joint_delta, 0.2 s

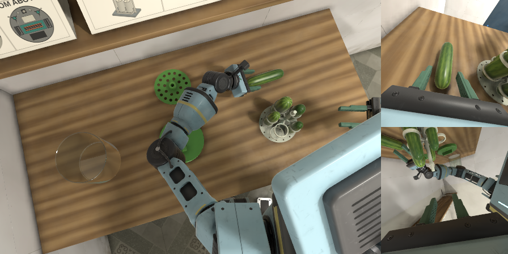R joints 57 64 -47 128 135 -35 -66, 378 -104 269, 7 99 -14, -100 7 0, 38. L joints 68 36 -61 80 99 -45 125, 577 104 42, 25 -77 -59, -95 -30 0, 59. Torso joints 455. Base. Camera 184 353 1118, 19 0 -98, 0 -100 0

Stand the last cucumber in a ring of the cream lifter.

L491482501474500506479500 B500500500
